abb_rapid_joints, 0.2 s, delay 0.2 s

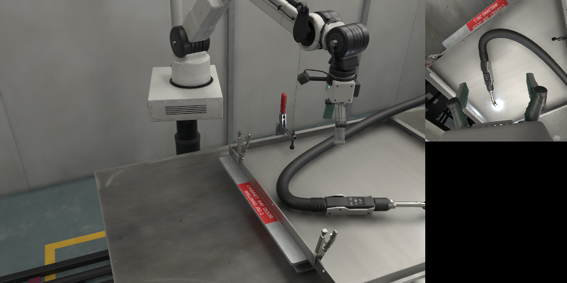R joints 64 47 105 1 91 -58, 394 -733 311, 1 3 -100, 11 99 3, 120. Torso joints 425. Base. Camera 3 -1658 840, 6 86 -51, 100 -8 -1
MoveAbsJ [63.9,46.6,104.9,1.1,91.2,-57.5], vmax, fine, tool0;
g_MoveTo 120.0;
Set_torso [424.9];
Set_base [0.0,0.0,0.0];

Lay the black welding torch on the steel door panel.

MoveAbsJ [64.0,41.5,105.7,0.0,90.2,-57.6], vmax, fine, tool0;
